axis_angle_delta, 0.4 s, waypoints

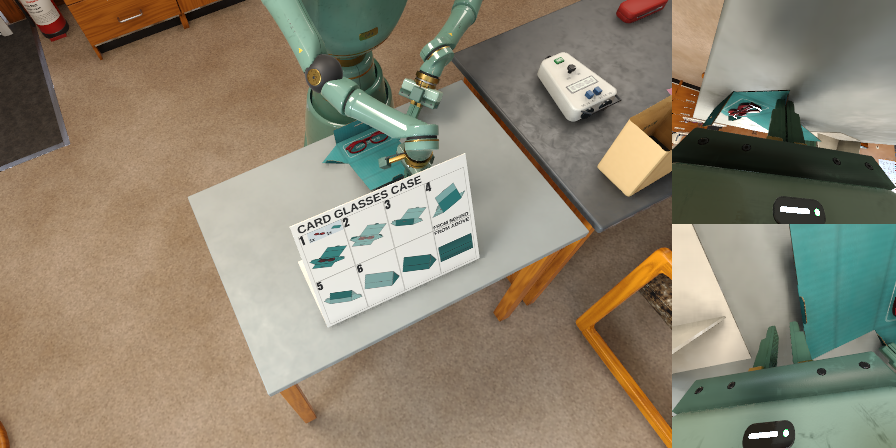R 569 -97 40, -9 0 -100, -100 -1 9, 18. L 387 2 17, 34 -59 -73, 87 50 0, 0. Base. Camera 1178 -553 1201, -45 17 -88, 45 89 -6

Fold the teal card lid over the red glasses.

right position: -0.6 -0.1 0.3; rotation: -0.03 -0.99 -0.14 0.1
left position: 0.0 0.0 -0.7; rotation: 0.80 0.59 -0.04 1.0; gripper: 0.0
base: 0.0 0.0 0.0
